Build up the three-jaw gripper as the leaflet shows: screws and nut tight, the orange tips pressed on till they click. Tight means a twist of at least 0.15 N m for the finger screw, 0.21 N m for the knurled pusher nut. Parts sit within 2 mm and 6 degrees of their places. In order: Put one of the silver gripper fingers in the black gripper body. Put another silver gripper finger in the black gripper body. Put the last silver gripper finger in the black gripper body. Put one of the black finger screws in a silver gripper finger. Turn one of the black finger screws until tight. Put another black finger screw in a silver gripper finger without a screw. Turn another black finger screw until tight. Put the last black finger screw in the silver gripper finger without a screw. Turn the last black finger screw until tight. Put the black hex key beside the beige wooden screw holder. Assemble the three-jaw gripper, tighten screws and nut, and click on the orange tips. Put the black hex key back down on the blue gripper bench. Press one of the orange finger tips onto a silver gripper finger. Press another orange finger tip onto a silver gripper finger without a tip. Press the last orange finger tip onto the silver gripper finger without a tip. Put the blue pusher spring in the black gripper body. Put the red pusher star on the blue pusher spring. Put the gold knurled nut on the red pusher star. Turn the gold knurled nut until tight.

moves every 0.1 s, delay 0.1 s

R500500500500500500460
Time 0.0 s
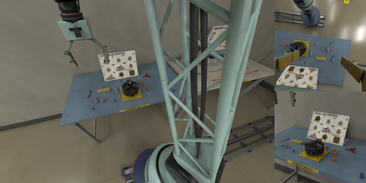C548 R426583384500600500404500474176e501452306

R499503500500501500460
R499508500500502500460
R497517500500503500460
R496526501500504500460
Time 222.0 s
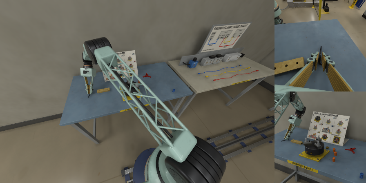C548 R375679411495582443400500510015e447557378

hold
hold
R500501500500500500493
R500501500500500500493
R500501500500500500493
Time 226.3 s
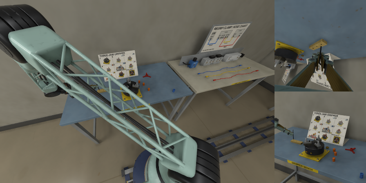C548 R394663412547558566419500558006e421521323

R501504500
R500503500
hold
hold
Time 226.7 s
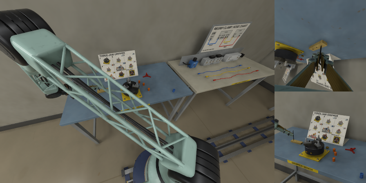C548 R395665412548558566419500558006e420523323

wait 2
R500501500
R499502500
R499503501
hold
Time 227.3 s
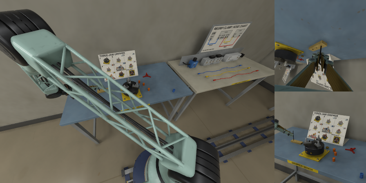C548 R394665412548558566419500558006e420524323

R500502500
R500503500
R500503500
R501503500
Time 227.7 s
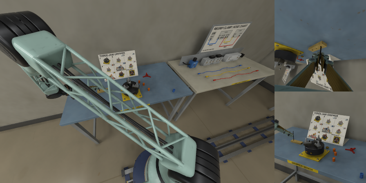C548 R394666412548558566419500558006e419525323

R500504499
R500505500
R500505500
R500504500
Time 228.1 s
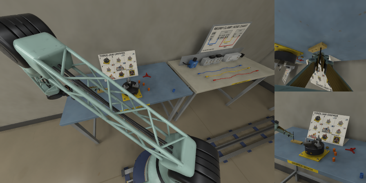C548 R394668412548557566419500559006e418526323

R500503500
R500500500
hold
hold
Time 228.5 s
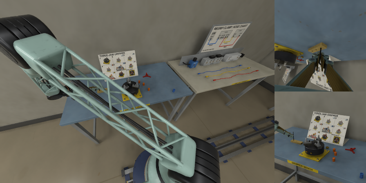C548 R394668412548557567419500558006e418527323

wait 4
R500501500
R500502500
hold
R500503500
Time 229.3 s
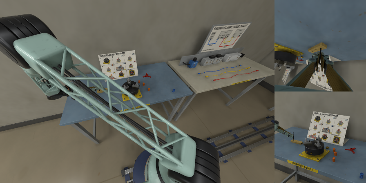C548 R394668412548557566419500558006e418526323

R500504500
R500500500500500500500
hold
hold
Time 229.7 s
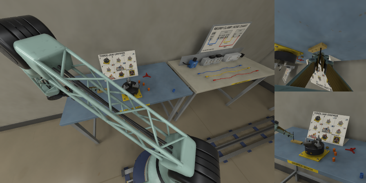C548 R394668412548557567419500558006e418527323

hold
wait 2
R500500500500500500538
hold
hold
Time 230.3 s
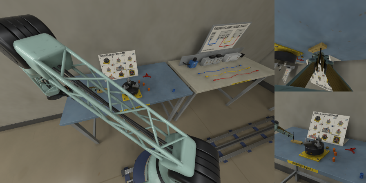C548 R394668412548557567419500558006e418527323

hold
hold
hold
hold
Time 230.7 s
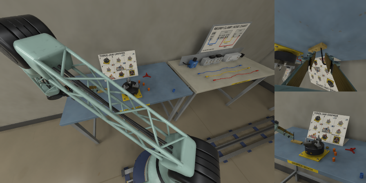C548 R394668412548557567419500558045e418526323

hold
R499499499
R498498497
R496496495499499500500
R494494493497498500500
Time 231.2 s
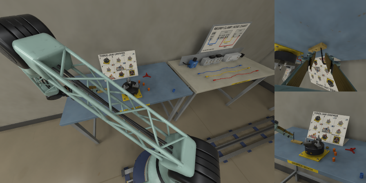C548 R394668411548557567419500558045e418526323

R493491493494497498500
R493489494490495497500
R495488498484491496500
R496486501480488495500
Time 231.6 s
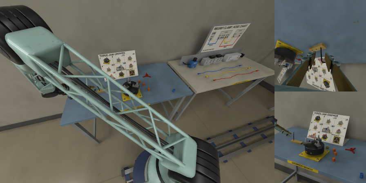C548 R391663409545565562414512549045e422519321

R498488504477487495500
R499490506477486495500
R499490508477485496484
R499491508478485497500
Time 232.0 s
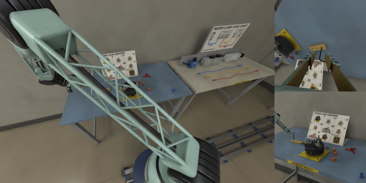C548 R390658410540577549409531526045e428512325

R500492508478485498500
R501493508478484499500
R501493509479483500500
R501494510479482501500
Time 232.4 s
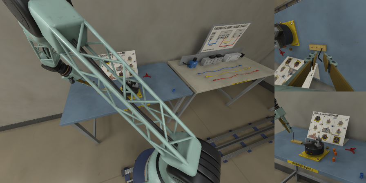C548 R390655414533590529408538487029e438507335

R501495510479482501500
R502496511480481502500
R502497511480480504500
R503497511479480506500
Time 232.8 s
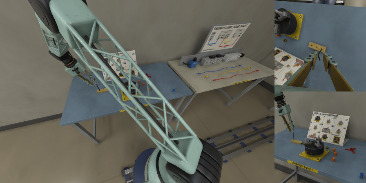C548 R390653417527596512416529455029e443508342

R503499512479480506500
R503501512481481506500
R503503509484484506500
R503504507488488506500
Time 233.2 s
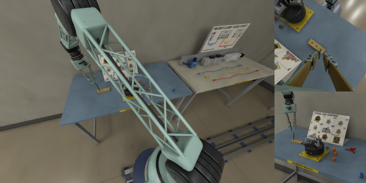C548 R391652422519598491432506427029e449514354

R502505505492492504500
R501505502495496502500
R501504500
R502503500500500501500
